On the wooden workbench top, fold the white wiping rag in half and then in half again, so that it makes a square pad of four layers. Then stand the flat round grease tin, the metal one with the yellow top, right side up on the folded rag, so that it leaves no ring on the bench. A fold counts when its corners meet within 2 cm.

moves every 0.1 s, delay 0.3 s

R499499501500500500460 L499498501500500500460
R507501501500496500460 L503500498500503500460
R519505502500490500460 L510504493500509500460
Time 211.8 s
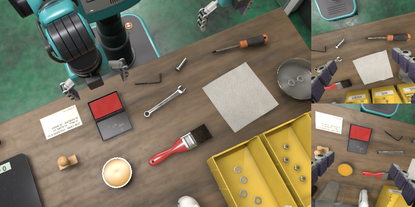C573 R464671312500600500592500539116e416568397 L547681365500600500592500540116e496567440

R533510503500484500460 L518507488500515500460
R543513503500479500460 L523510484500518500460
R548515504500477500463 L525511483500520500460
R549516504500475499500 L524511483500520500467
R549517505500475499500 L524512483500520500500
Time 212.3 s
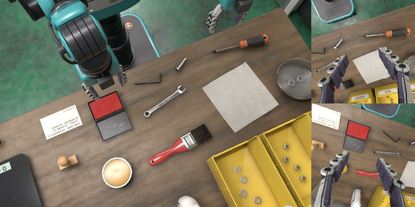C573 R472674312500600500585500552053e420570394 L552684362500600500596500527060e500568435

R549517504500475499500 L523512483499520499500
R549518504500475499500 L523513483499521499500
R549519504500475499500 L523514483499521499500
R548519504500475499500 L523514484500521500500
R548520504500475500500 L523515484500520500500
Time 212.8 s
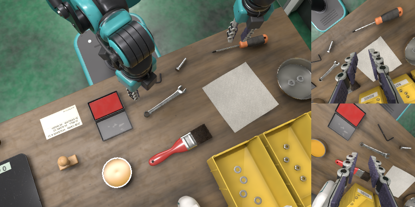C573 R492682313500600500562500578028e431575386 L562689354500600500600500499027e508573425

R548520504500475500500 L522516484500520500500
R548521504500475499500 L522517484500520499500
R547522504500475499500 L521518484500521499500
R546523504500475499500 L520518485500521499500
R545524504500475499500 L519519486499521500500
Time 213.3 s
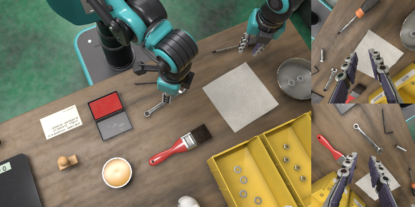C573 R513690313499600500531500595028e444584380 L571696347499600500596501471027e516579416

R545525504500475499500 L519520486499520500500
R544526503500475499500 L519521487499520500500
R544527503499475499500 L517522487500521499500
R542529503499475499500 L516524488500521499500
R540531504500475499500 L514525488500521499500
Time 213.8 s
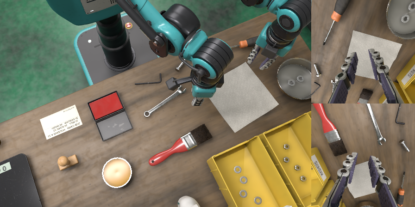C573 R532701314500600501496499600028e457596375 L580705341499600500583500444027e524587408

R537533504500476499500 L513526490500520500500
R534534503500477499500 L512526491500520500500
R528531503500479499500 L509524493500518500500
R520526502500483500500 L507520495499515500500
R512517501500489500500 L503513497499510499500
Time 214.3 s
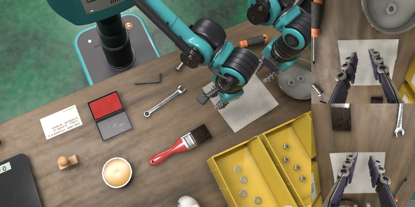C573 R548714314500600500463500593028e468613372 L586716336500600500564501423027e530596402

R505508501499494499500 L501506499
hold
L499499500500501500500
R499499501
R499499501500500500500
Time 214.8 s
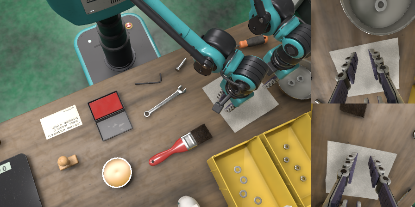C573 R554722314500600500448500586028e473621371 L588722334500600500552500415027e532600399

R499501500 L499501500
R499510500 L499510500
R499520499 L499520500
R499525499 L499524500501500500500
R499523499 L499522500
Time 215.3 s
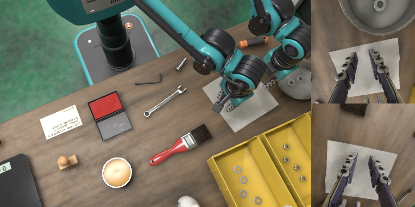C573 R554723315500600500448500585028e473622371 L588723334500600500552500414027e533601399

R498515499500501500500 L499514500
R498506500
hold
L499503500
hold
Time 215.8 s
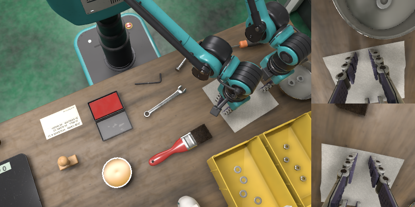C573 R554730314500600500449500586028e474627370 L588730334500600500552500414028e535606396

R499503500501500500473 L499503500500500500473
R499504500
L499504500
R499505500
R499503500500500500500 L499503500
